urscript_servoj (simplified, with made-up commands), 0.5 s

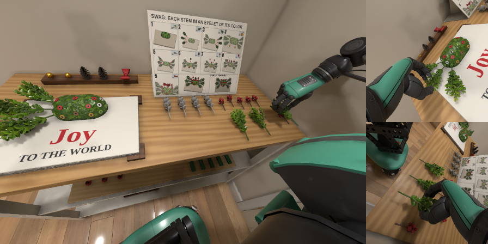R joints 78 118 -68 88 128 -89 -101, 291 -607 875, -1 -21 -98, 30 93 -20, 31, tips 15 20 124, 24 64 126, 6 68 125, -10 40 60, -21 39 54. L joints 113 68 -86 101 100 -58 -8, 594 234 922, 7 -5 -100, -76 65 -9, 22, tips 15 -28 124, 24 -65 126, 6 -65 125, -10 -40 66, -22 -39 60. Torso joints 131. Base. Head -30 36. Camera 195 -44 1159, 51 -40 -76, -48 -87 14
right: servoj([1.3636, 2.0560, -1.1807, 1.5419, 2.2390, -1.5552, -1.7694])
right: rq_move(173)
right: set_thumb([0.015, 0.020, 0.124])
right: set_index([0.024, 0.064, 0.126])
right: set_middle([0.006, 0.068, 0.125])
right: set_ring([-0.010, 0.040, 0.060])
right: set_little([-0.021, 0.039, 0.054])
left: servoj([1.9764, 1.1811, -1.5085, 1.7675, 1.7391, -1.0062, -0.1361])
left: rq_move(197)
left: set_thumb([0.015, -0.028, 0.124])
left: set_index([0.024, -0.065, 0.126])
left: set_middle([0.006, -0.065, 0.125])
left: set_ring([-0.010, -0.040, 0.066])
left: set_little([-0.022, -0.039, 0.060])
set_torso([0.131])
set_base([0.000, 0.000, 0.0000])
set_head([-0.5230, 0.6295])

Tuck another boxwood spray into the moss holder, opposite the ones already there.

right: servoj([1.3770, 2.1137, -1.1547, 1.6648, 2.2549, -1.5421, -1.6939])
right: rq_move(212)
right: set_thumb([0.017, 0.034, 0.121])
right: set_index([0.022, 0.055, 0.123])
right: set_middle([0.006, 0.062, 0.123])
right: set_ring([-0.010, 0.041, 0.057])
right: set_little([-0.021, 0.040, 0.052])
left: servoj([1.9762, 1.1822, -1.5084, 1.7677, 1.7397, -1.0059, -0.1370])
left: rq_move(195)
left: set_index([0.024, -0.066, 0.125])
left: set_little([-0.021, -0.039, 0.060])
set_base([0.000, 0.000, 0.0003])
set_head([-0.5214, 0.6290])
